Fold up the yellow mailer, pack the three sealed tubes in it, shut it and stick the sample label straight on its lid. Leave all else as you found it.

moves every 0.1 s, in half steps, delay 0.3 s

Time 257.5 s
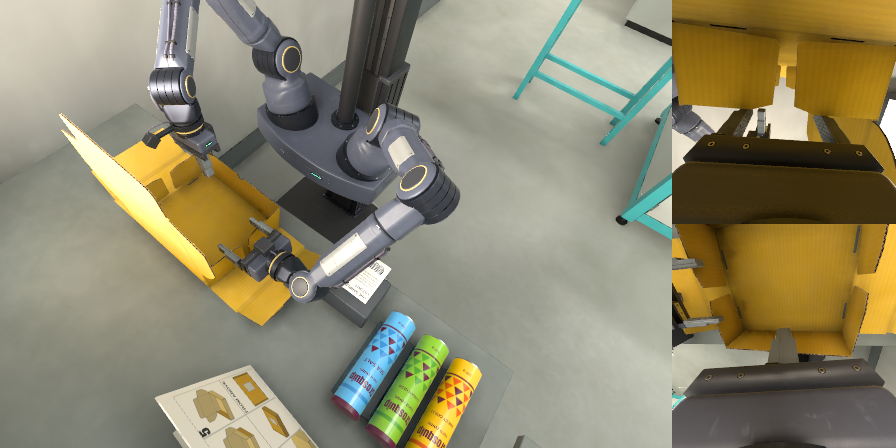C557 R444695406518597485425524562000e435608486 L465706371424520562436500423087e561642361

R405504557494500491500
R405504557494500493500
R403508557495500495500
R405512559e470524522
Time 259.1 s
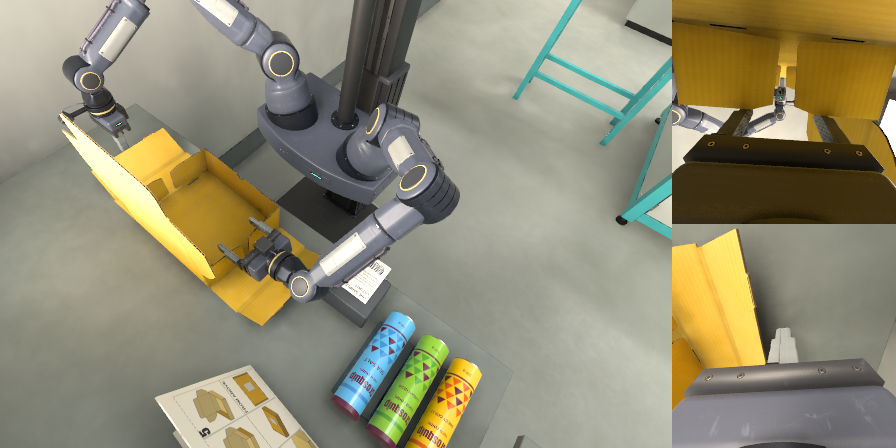C557 R378725444510599492424513563000e416623499 L465706371424520562436500423087e561642361

hold
hold
R502498500
hold
R502498500
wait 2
R521492484491500490500
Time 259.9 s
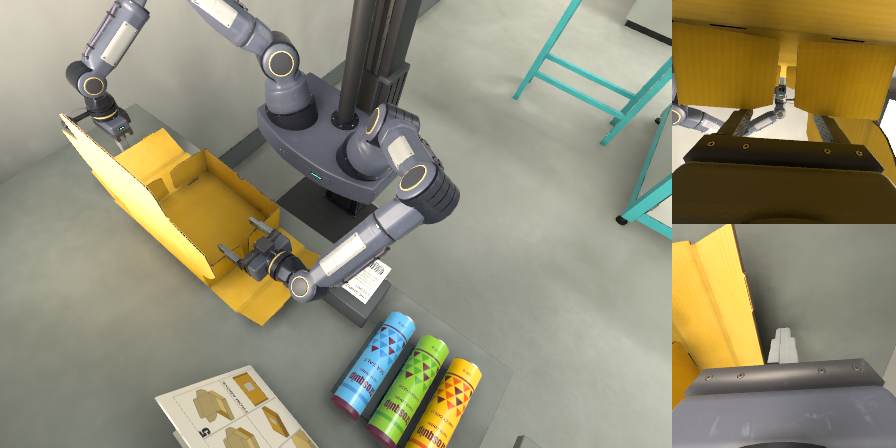C557 R378726444510599492424513563000e415624498 L465706371424520562436500423087e561642361

R538486470482500478500
R541478467476500471500
R537472468474500469500
R536470470474500469500e483526529
R539472467473500468510
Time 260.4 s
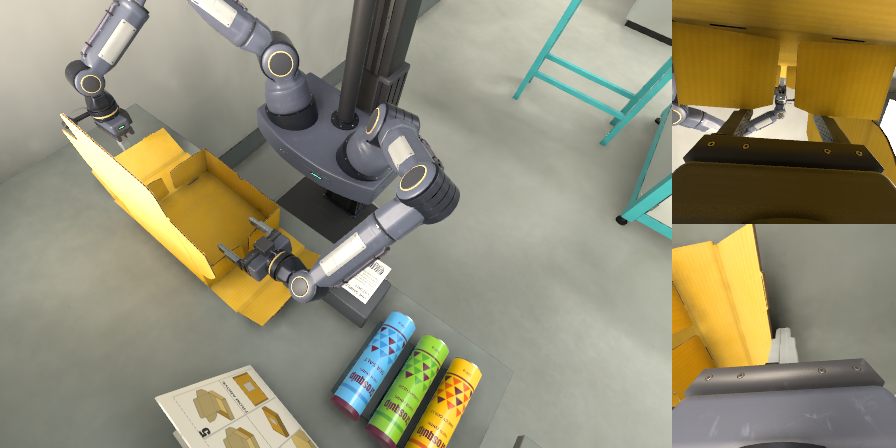C557 R383724440520597484426525562000e415625500 L465706372425520562436500423087e561642361

R543472467474500469507
R548470461476500471524
R552464460479500474500
R548458461484500479540
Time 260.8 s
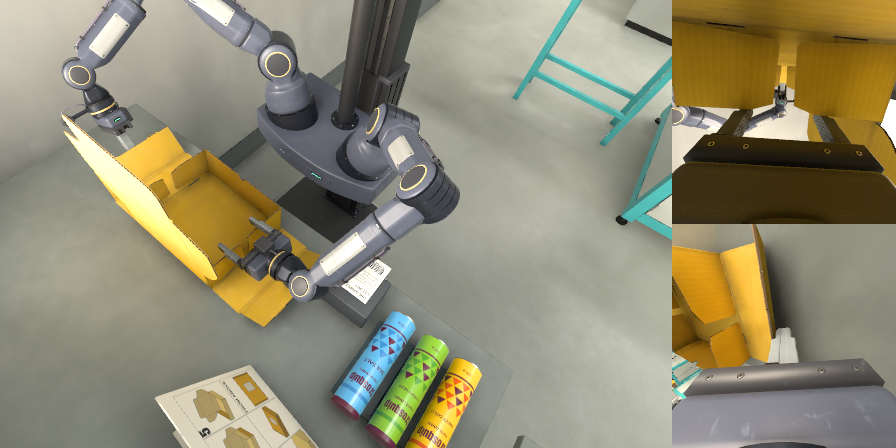C557 R390718434540585467434552555000e411630505 L465706372425520562436500423087e561642361

R548462461491500488500
R551470458495500495540
R553478458499500502540
R550484461504500507538
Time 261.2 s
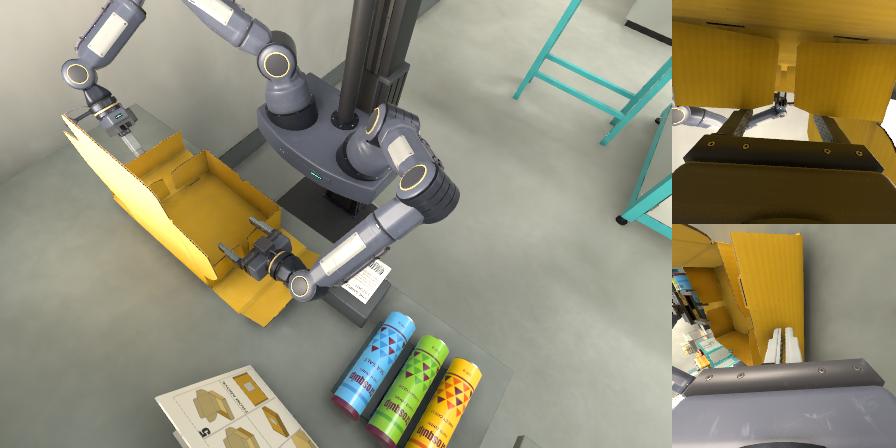C557 R399710426553573456444569547012e410632508 L465706372425520562436500423087e561642361

R550490461507500513500
R548498461510500516516
R543510465512500522500
R538518470513502526495
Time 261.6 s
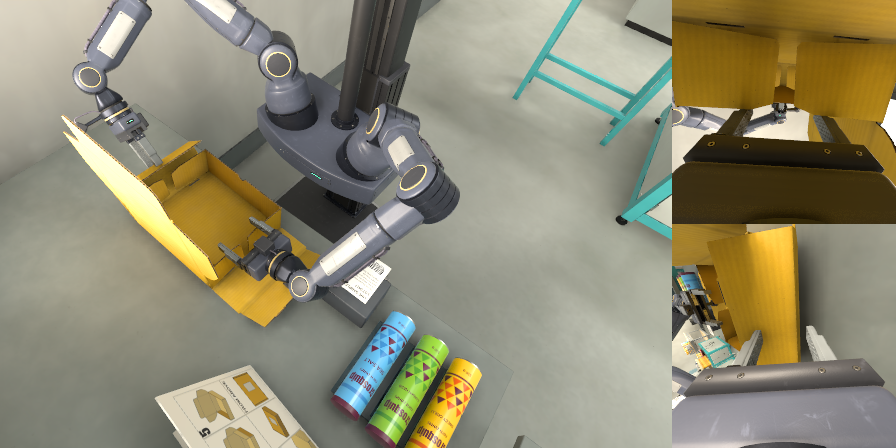C557 R410706417551574457443567547069e413628505 L465706372425520562436500423087e561642361

R522520482516502531500
R509520494519502534488
R502518500519502536500
R500516502519502536481
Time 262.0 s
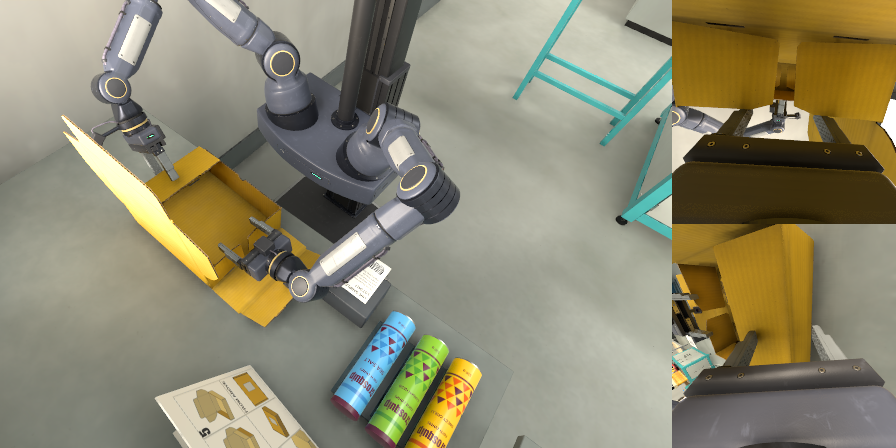C557 R418708410538585463434553553079e418622497 L465706372425520562436500423087e561642361

R500516502519504536500
R500518502519504536491
R501526504519504536500
R500534506519506534490e527496444
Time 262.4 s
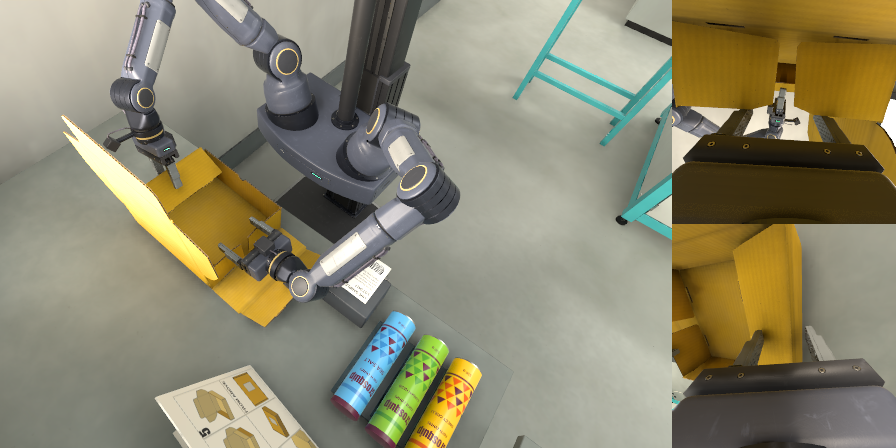C557 R419712410514596475424527560060e426615490 L465706372425520562436500423087e561642361

R498542507515504525500
R494542508508502515483
R494534508
R492526510500500500477
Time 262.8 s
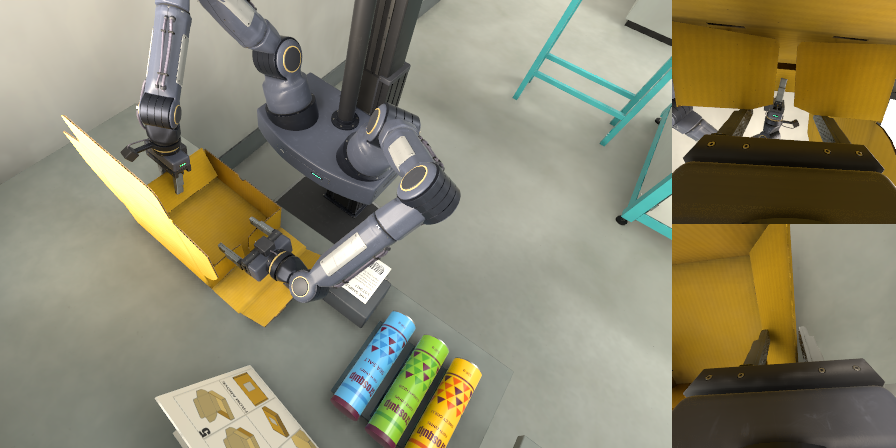C557 R419718410489599488424499564041e433611480 L465706371425520562436500423087e561642361

R494520510499500496500
R496516509499500496491
R496514509502500500494
R494514510502500500495
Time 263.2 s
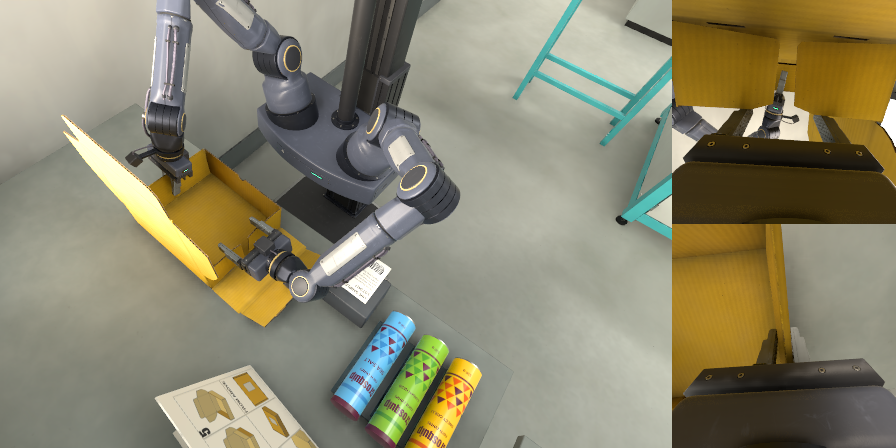C557 R417722411487598488423498564014e433613476 L465706372425520562436500423087e561642361

R496514509502502500495
R496510507502502500490
hold
hold
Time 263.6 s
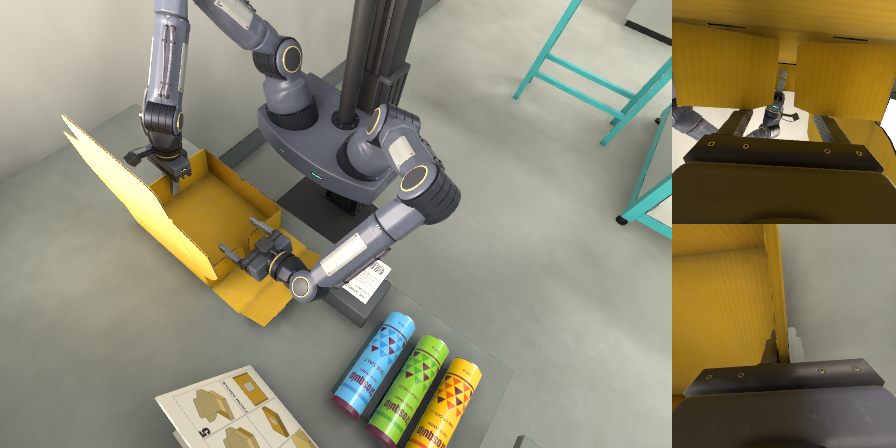C557 R417724411489598486423500563010e431613477 L465706371425520562436500423087e561642361

hold
hold
R499516504502502501508
R502524501505502505500 L500508502
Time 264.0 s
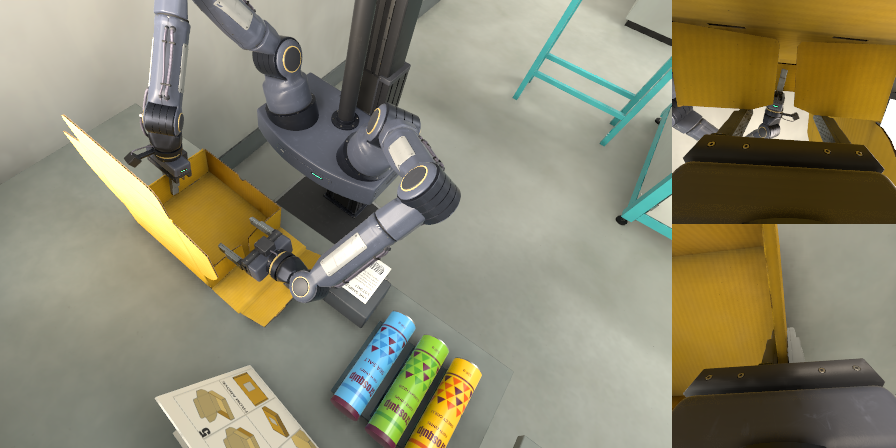C557 R417724411488598486423500564009e431613477 L465706371425520562436500423087e561642361

R502532501
R502538501505502503508
R503534503 L502508501500500498497
R500534502
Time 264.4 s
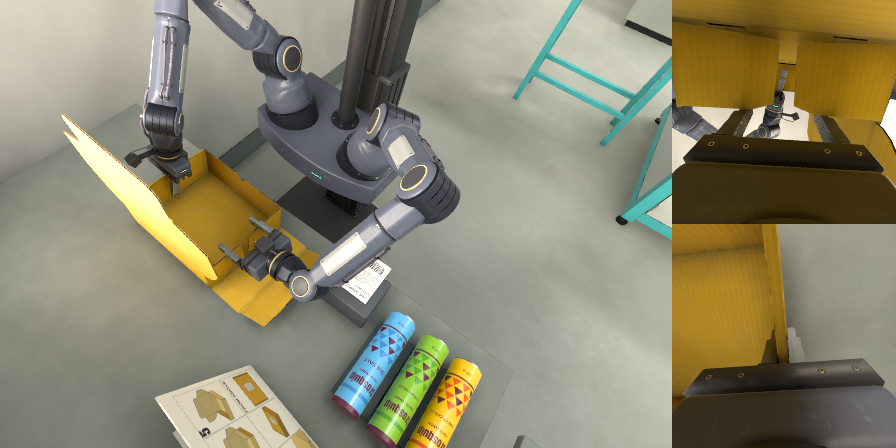C557 R417725411488598487423499564010e431614476 L465706372425520562436500423088e561642361

R500534502501502504508
hold
R502528500499500502500
R502528500
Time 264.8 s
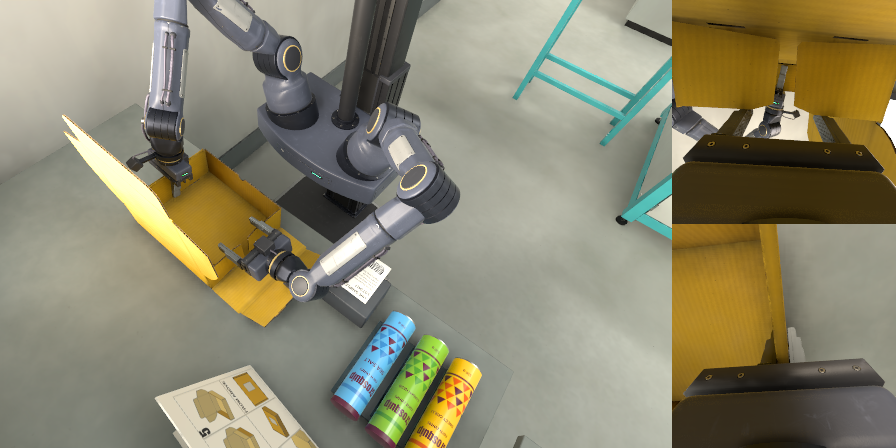C557 R417727412488599489423498564011e431615474 L465706372425521562436500423085e561642361

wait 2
R499530502501500506516
R497530503504500509533
R490532509510504516500
R485530514516506523534
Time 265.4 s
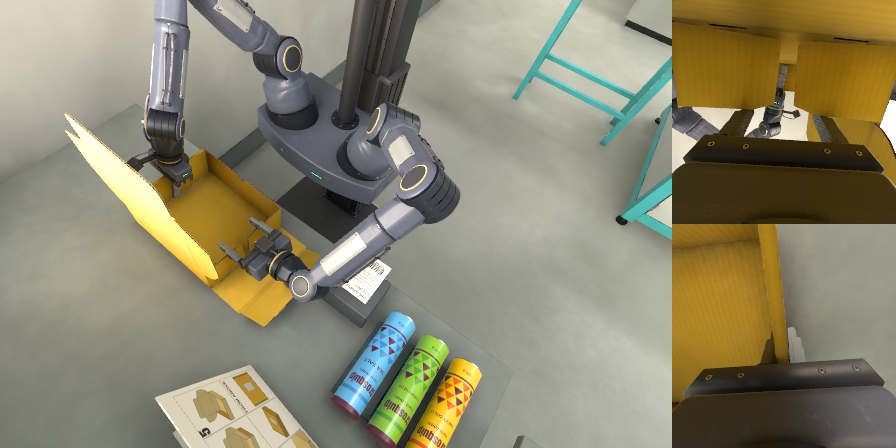C557 R417727412488599489423498564011e431615474 L465706372425521562436500423084e561642361

R484530512514506523500
R491528506506504515500
hold
R497530503
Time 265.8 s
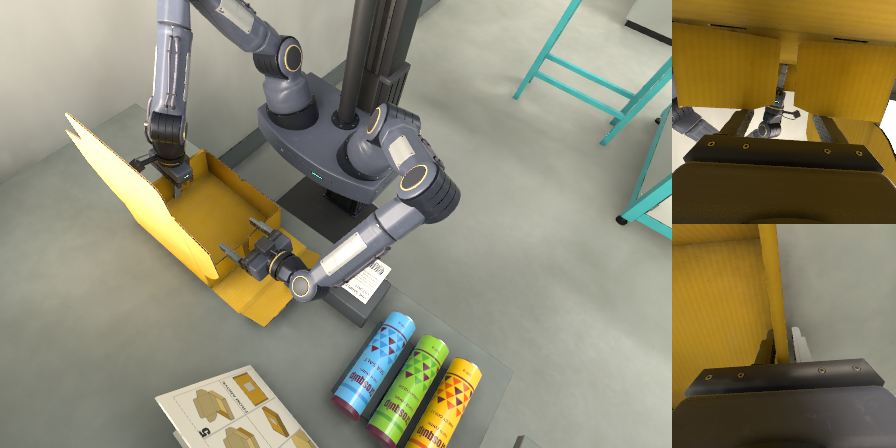C557 R415727413481598495424489564029e434615470 L465706372424521562436500423084e561642361

L500506500
hold
hold
hold
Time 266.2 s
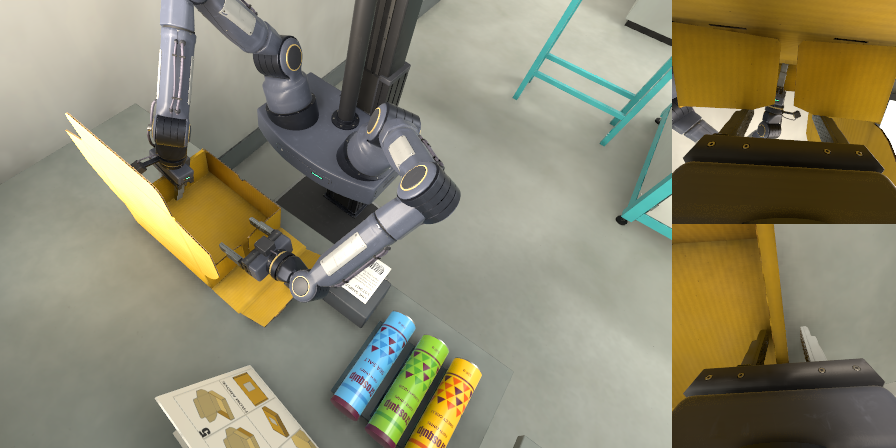C557 R415727413478597498425484564045e435614469 L465707372425521562436500423084e561642361

R501522498496502501490 L526494479494500493505
R505516495490500494481 L551486456488500486500
R508510492487498491500 L561496448483498480500
R506504492487498489474 L553522456480500476495
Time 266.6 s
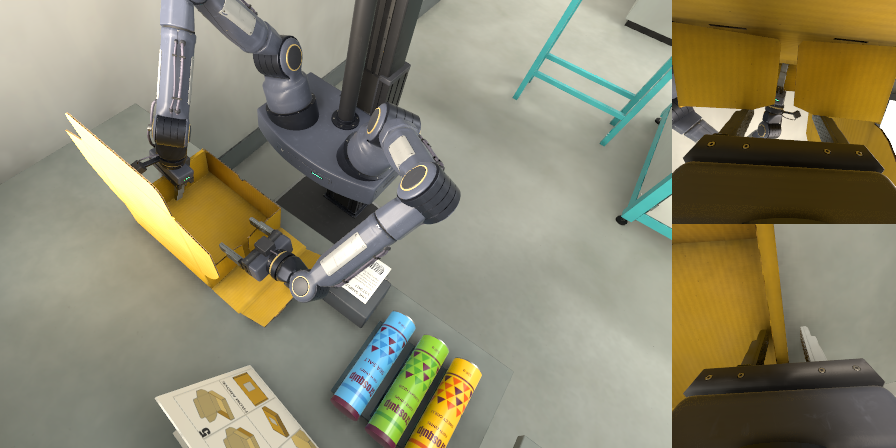C557 R415727413478597498425484564045e435614469 L465707372425521562436500423084e561642361

R504504493490498492500 L521540484482500478500
R503506495493500496482 L485544514485500483500
R503506497495500497500 L463530534491500490500
R504506499495498497488 L467510531495502495490
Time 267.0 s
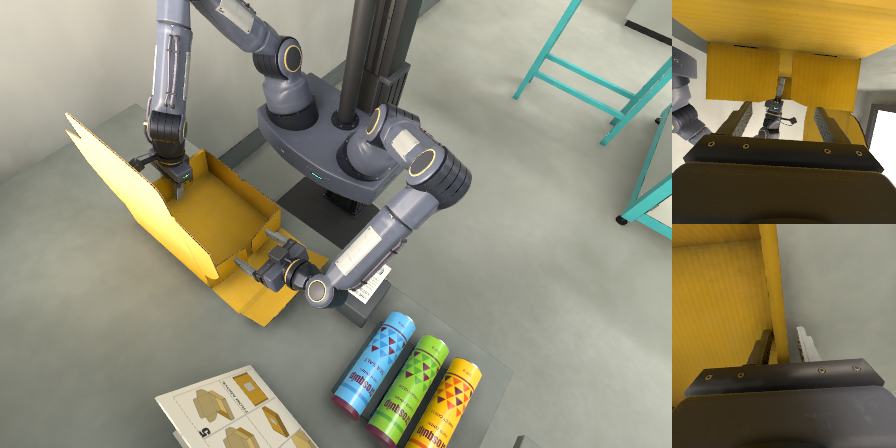C557 R416727412485599491423494564028e432614473 L476707362428537559437500422089e564634365

L507484496489504497500
R502508500 L547466464483508496493
L559462454475512500500
L547472464472518505493
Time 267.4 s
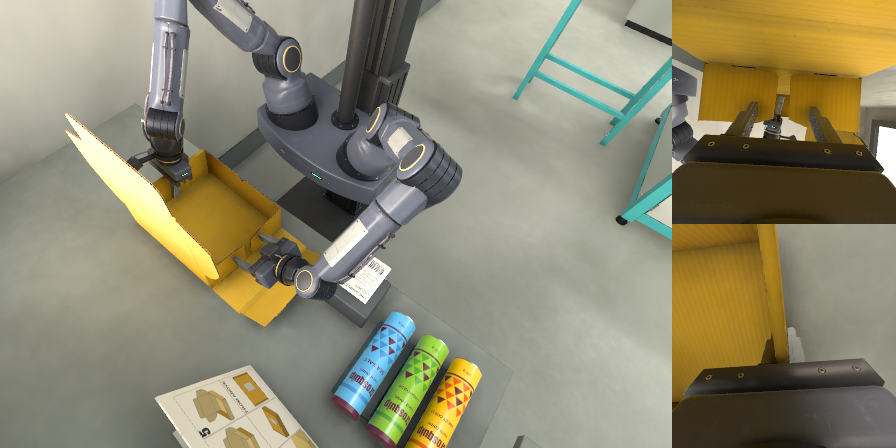C557 R417727411489599488423499564009e431615475 L471713366432547556437500423069e559633366

L538478470469522510500
L534480473470524512494
L532482478470524512500
L530486478471524509494
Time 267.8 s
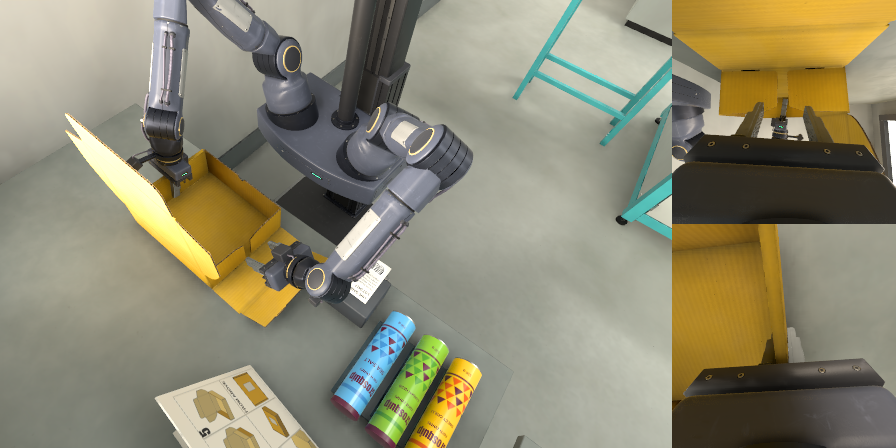C557 R417727411489599487423499564009e431615475 L481707359436556553430488429055e563627370

L528490479471526507500
L526494481473526507495
L526496481472526505500
L526500481471528501494
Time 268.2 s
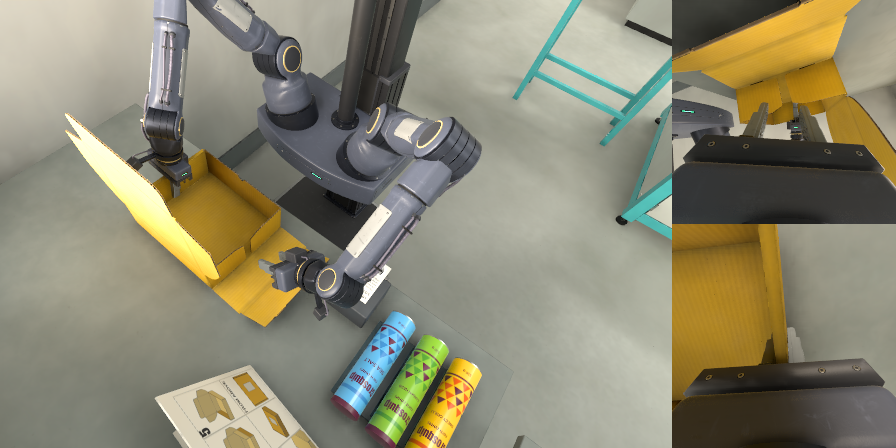C557 R417727411489599487423499564009e431615475 L488703353441562551421468447043e566624373

L526502481473528499500
L527506483472528497495
L527508483474528496500
L525510483474528494495
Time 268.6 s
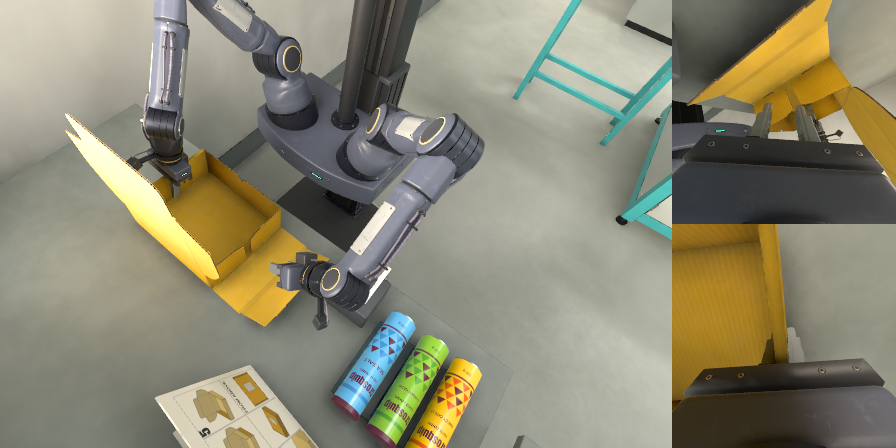C557 R417727411489599487423499563009e431615475 L493702348448571548414457471032e567623374

L523512484473528492500
L523512484473528492495
L522514482473528492500
L522516482473526490494
